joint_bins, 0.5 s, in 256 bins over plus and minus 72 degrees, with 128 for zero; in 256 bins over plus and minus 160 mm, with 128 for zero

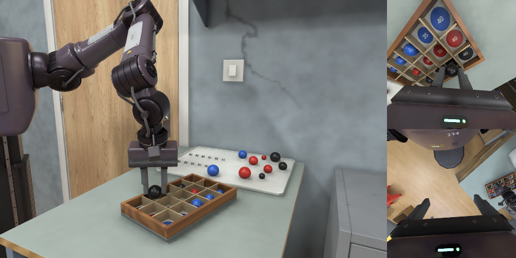R joints 158 11 -119 84 80 115 -42, 307 17 470, 0 0 -100, 0 100 0, 110. L joints -40 133 16 102 -64 28 -74, 417 407 56, -19 7 -98, -36 -93 0, 32. Torso joints 736. Base. Camera 1013 222 336, -88 43 -21, 44 90 1

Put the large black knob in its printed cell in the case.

128 128 128 128 128 128 128 255 127 128 128 128 129 127 128 110 128 128 128 128
